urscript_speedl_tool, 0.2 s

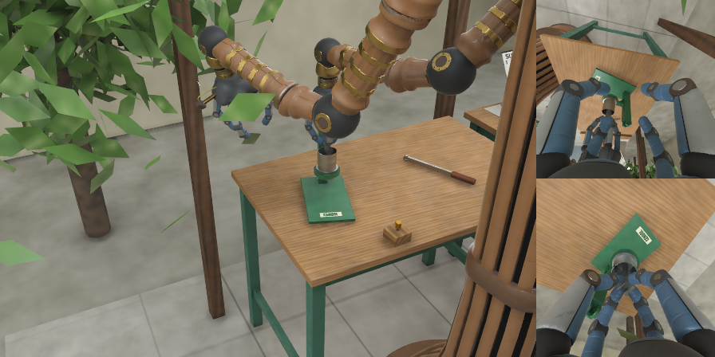R 151 834 1536, 0 100 0, -100 0 -7, 18, tips 0 -19 179, 20 0 179, 0 19 179, -18 0 180. L -88 736 1474, 27 95 18, -95 23 21, 80, tips 0 50 179, 50 -1 179, 0 -50 179, -50 0 179. Base. Camera 1854, -2 54 84, 100 4 0

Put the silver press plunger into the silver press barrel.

speedl(in_tool([-0.004, -0.001, 0.024, 0.00, 0.00, 0.00]), a=5) # right
rq_move(251) # right
set_thumb([0.000, 0.000, 0.000]) # right
set_index([0.000, 0.000, 0.000]) # right
set_middle([0.000, 0.000, 0.000]) # right
set_ring([0.000, 0.000, 0.000]) # right
speedl(in_tool([0.000, 0.000, 0.000, 0.00, 0.00, 0.00]), a=5) # left
rq_move(150) # left
set_thumb([0.000, 0.000, 0.000]) # left
set_index([0.000, 0.000, 0.000]) # left
set_middle([0.000, 0.000, 0.000]) # left
set_ring([0.000, 0.000, 0.000]) # left
set_base([0.000, 0.000, 0.00])
